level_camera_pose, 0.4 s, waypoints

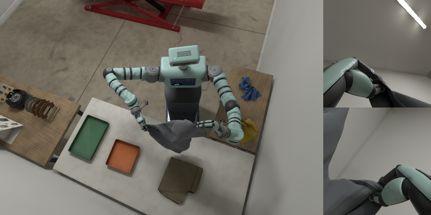R -200 1078 276, 42 61 -67, 9 -77 -64, 0, tips 12 34 105, 18 40 105, 3 40 105. L 88 840 230, -99 7 8, 6 99 -11, 0, tips 13 -36 104, 18 -41 105, 3 -37 105. Base. Camera 1580, -9 93 36, 99 10 0
R450770319542561433509423436000t500500500i500500500m500500500 L522710308401507508506599489000t500500500i500500500m500500500 B500500500

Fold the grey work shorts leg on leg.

R454778319547559434513422439000t506535479i496477487m501489493 L516704311401510509509599492000t505468480i498521487m502510493
